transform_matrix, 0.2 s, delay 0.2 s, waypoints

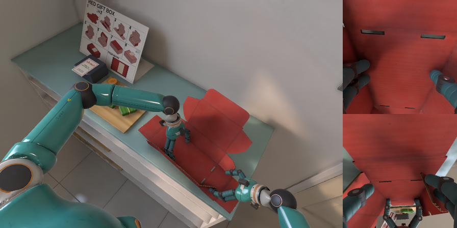R 489 -176 862, 8 66 -74, -99 11 0, 81, tips 0 -47 146, 12 44 146, -12 57 146. L 512 40 842, -8 -36 -93, 99 -11 -4, 88, tips 0 53 146, 12 -52 147, -12 -52 147. Base. Camera 158 -110 1645, 49 29 -82, 59 -80 7
right matrix: -0.085 -0.993 0.076 0.489 -0.740 0.114 0.663 -0.176 -0.667 0.000 -0.745 0.862; gripper: 0.081; thumb: 0.000 -0.047 0.146; index: 0.012 0.044 0.146; middle: -0.012 0.057 0.146
left matrix: 0.089 0.993 -0.080 0.512 0.926 -0.112 -0.360 0.040 -0.366 -0.043 -0.930 0.842; gripper: 0.088; thumb: 0.000 0.053 0.146; index: 0.012 -0.052 0.147; middle: -0.012 -0.052 0.147
base: 0.000 0.000 0.000

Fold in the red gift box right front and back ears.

right matrix: -0.090 -0.993 0.071 0.495 -0.765 0.115 0.634 -0.139 -0.638 0.002 -0.770 0.866; gripper: 0.071; thumb: 0.000 -0.044 0.146; index: 0.012 0.035 0.146; middle: -0.012 0.046 0.147
left matrix: 0.082 0.993 -0.089 0.512 0.928 -0.108 -0.356 0.041 -0.363 -0.053 -0.930 0.828; gripper: 0.091; thumb: 0.000 0.058 0.145; index: 0.012 -0.049 0.148; middle: -0.012 -0.053 0.147
